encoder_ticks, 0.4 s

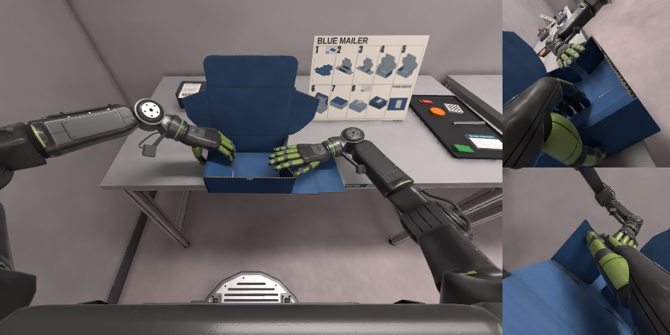R joints 44 35 -43 68 127 -89 -94, 450 -126 822, -15 61 -78, -26 74 62, 30, tips 55 104 74, 27 144 96, 5 153 101, -17 144 98, -40 124 84. L joints 88 49 -100 95 135 -47 -67, 461 102 874, 0 -25 -97, 0 97 -25, 61, tips 15 -8 124, 21 -84 125, 4 -85 125, -12 -85 122, -27 -87 109. Torso joints 353. Base. Head 0 52. Camera 96 0 1315, 61 0 -79, 0 -100 0
2548,2446,1556,2816,3489,1036,982,30,55,104,74,27,144,96,5,153,101,-17,144,98,-40,124,84,3046,2604,908,3129,3579,1513,1286,61,15,-8,124,21,-84,125,4,-85,125,-12,-85,122,-27,-87,109,353,0,0,2048,2047,2640

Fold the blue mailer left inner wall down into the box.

2549,2442,1549,2804,3479,1034,979,28,55,104,75,27,140,101,5,153,102,-17,144,98,-40,122,86,3078,2597,878,3133,3534,1500,1332,50,15,-16,124,21,-79,125,4,-82,125,-12,-79,122,-27,-81,109,353,0,0,2048,2048,2640
